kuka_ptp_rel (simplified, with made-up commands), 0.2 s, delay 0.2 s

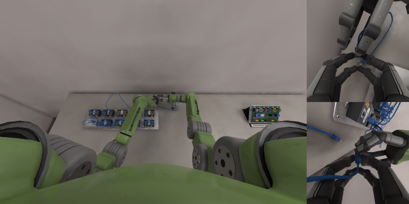R joints 11 5 35 31 104 -98 -110, 553 -47 106, 22 93 -30, -45 37 81, 6, tips 19 -11 146, 18 11 146, -18 5 147, -18 -4 147. L joints -19 -19 41 73 34 -71 50, 532 -14 87, 47 -39 -79, -88 -32 -36, 13, tips 19 14 146, 18 -15 146, -18 -7 146, -18 7 146. Torso joints 809. Base. Head 0 60. Camera 100 -1 838, 49 0 -87, 0 -100 0

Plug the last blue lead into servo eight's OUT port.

R: GRIP(0.0)
L: GRIP(20.1)
L: SET_thumb({thumb_x 0.0, thumb_y 1.0, thumb_z 0.2})
L: SET_index({index_x 0.0, index_y -1.1, index_z 0.0})
L: SET_middle({middle_x 0.0, middle_y -2.7, middle_z 0.6})
L: SET_ring({ring_x 0.0, ring_y 2.7, ring_z 0.6})
